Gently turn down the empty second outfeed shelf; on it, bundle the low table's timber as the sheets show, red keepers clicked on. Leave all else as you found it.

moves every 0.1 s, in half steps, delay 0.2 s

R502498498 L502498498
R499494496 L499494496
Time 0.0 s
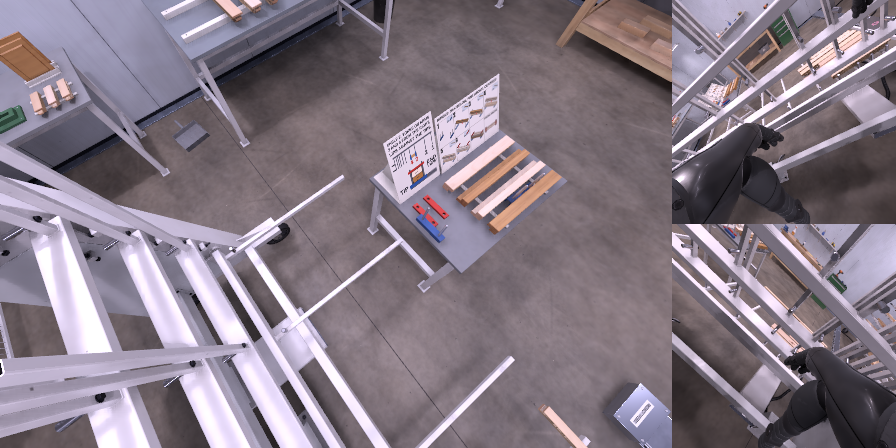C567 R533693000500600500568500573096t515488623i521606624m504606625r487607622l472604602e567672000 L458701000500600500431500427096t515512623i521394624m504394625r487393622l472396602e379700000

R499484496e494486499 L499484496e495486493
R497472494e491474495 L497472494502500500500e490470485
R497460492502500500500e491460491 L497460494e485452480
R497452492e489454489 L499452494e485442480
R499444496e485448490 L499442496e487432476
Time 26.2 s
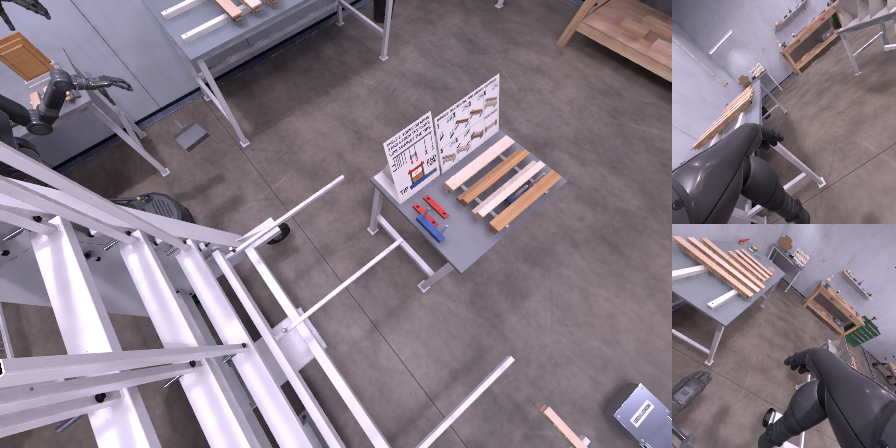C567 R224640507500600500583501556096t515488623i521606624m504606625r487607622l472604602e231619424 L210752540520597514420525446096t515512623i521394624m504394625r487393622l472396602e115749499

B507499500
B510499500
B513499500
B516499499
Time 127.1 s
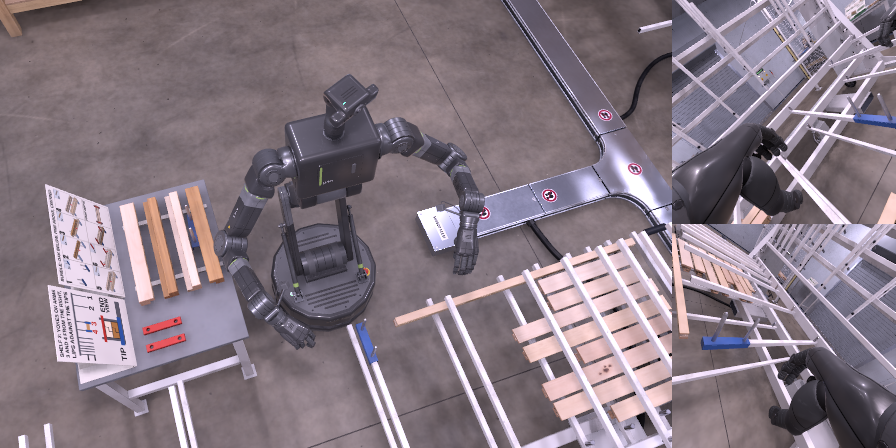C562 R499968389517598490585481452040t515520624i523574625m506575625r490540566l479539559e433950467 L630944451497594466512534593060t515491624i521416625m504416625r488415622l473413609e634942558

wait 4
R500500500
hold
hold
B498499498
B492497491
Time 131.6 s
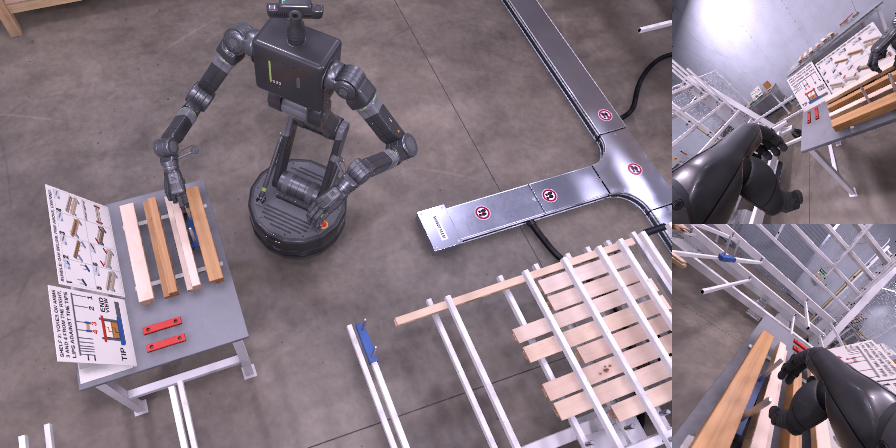C562 R379986529505598482527481406040t515520624i523574625m506575625r490540566l479539559e388954633 L509944495474594478574534558060t515491624i521416625m504416625r488415622l473413609e588942569

R502520504500502500500
R501542506
R501556506
R500552504
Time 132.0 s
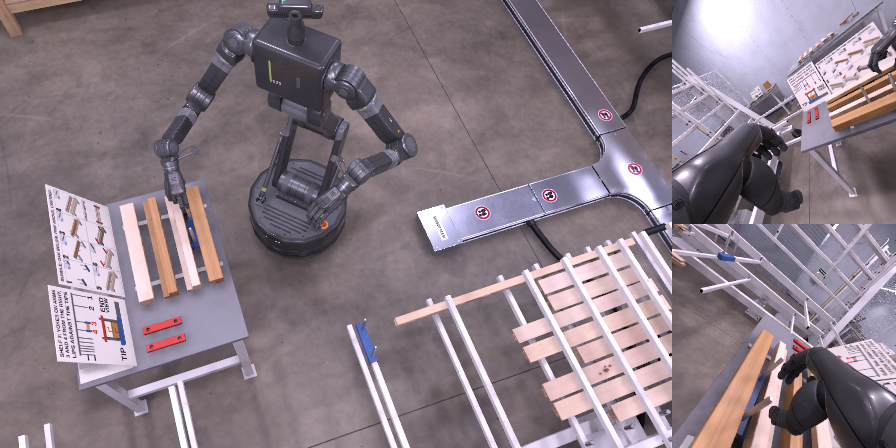C562 R379988529505598482526481405040t515520624i523574625m506575625r490540566l479539559e388955634 L509944495474594478574534558060t515491624i521416625m504416625r488415622l473413609e588942569

R501550502
R501550502
R500534500
R499518503t500503500i500498500m500498500
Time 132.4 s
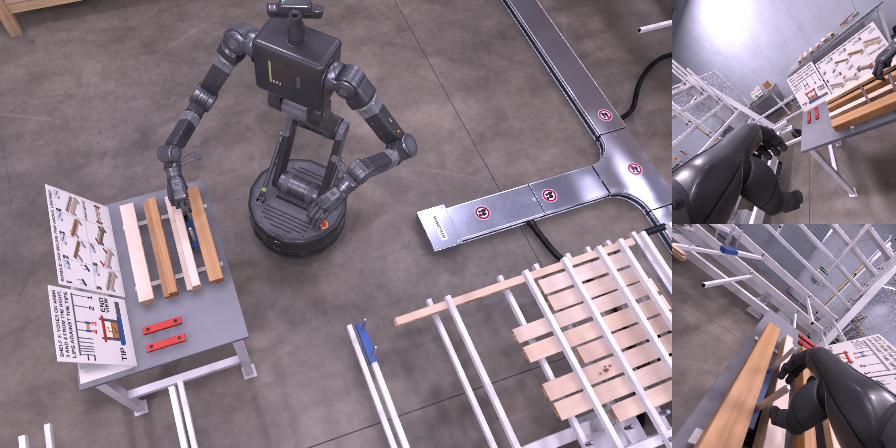C562 R379999530505598482526481405040t515520624i523574625m506575625r490540566l479539559e391957634 L509944495474594478574534558060t515491624i521416625m504416625r488415622l473413609e588942569

Rt500505500i500496500m500495500
hold
Rt500504500i500496500m500495500
Rt500504500i500496500m500495500
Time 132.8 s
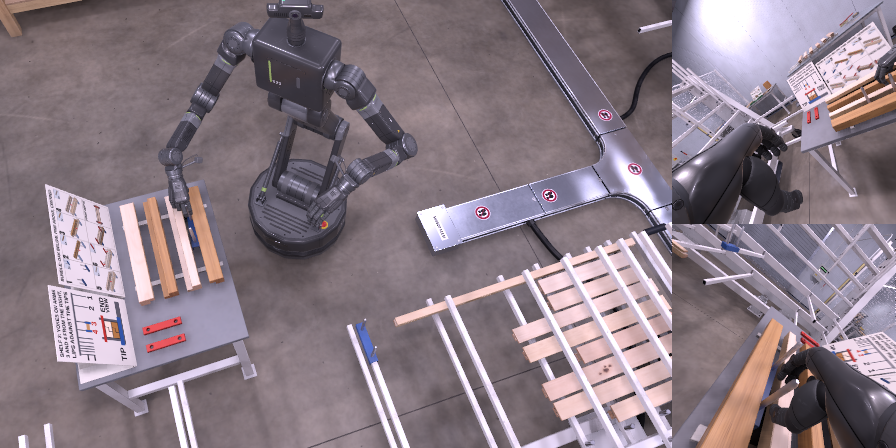C562 R379999530505598482526481405033t515523624i523571625m506571625r490540566l479539559e392957634 L509944495474594478574534558060t515491624i521416625m504416625r488415622l473413609e588942569

Rm500495500
Rt500504500i500496500m501495500
Rt500504500i500496500m501495500
Rt500504500m500495500
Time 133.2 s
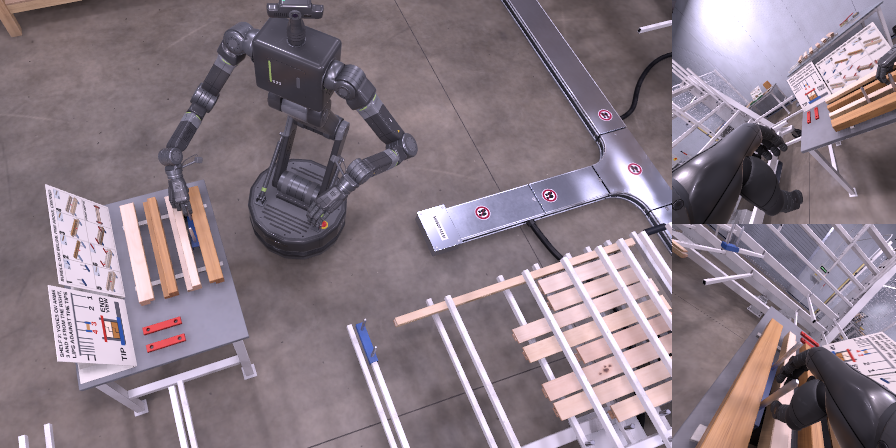C562 R379999530505598482526481405024t515527624i523567625m506565625r490540566l479539559e392957634 L509944495474594478574534558060t515491624i521416625m504416625r488415622l473413609e588942569

Rt500504500i500496500m500495500
Rt500504500i500496500m500499500
Rt500504500i500496500
Rt500504500i500496500m500501499
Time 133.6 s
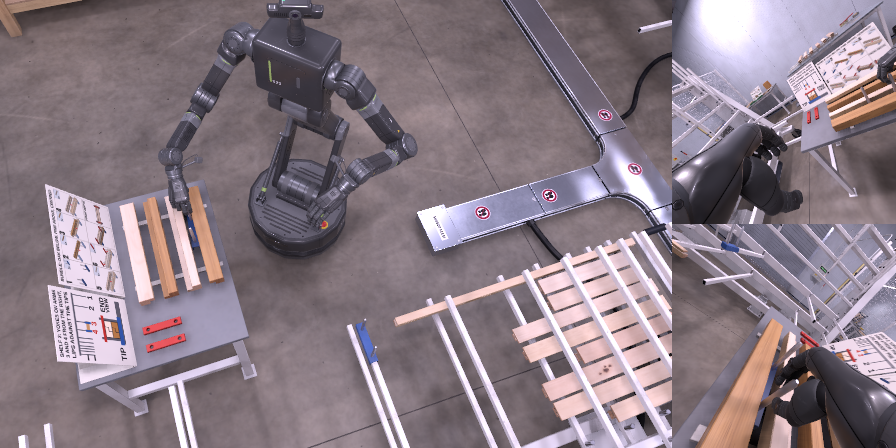C562 R379999530505598482526481405013t515533624i523561625m507561626r490540566l479539559e392957634 L509944495474594478574534558060t515491624i521416625m504416625r488415622l473413609e588942569

Rt500504500i500496500
Rt500504500i500496500
Rt500504500i500496500
Rt500504500i500495500
